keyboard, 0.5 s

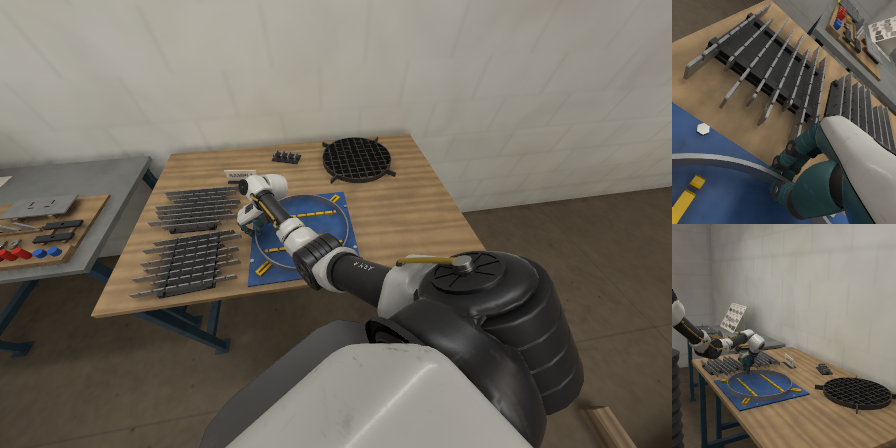R -291 661 472, 0 100 0, -99 0 -15, 0, tips 16 39 124, 25 52 126, 7 53 125, -10 43 56, -22 42 51. Base. Head -38 52. Camera 698, 0 79 61, 100 0 0

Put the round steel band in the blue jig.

> a1 f9 s1
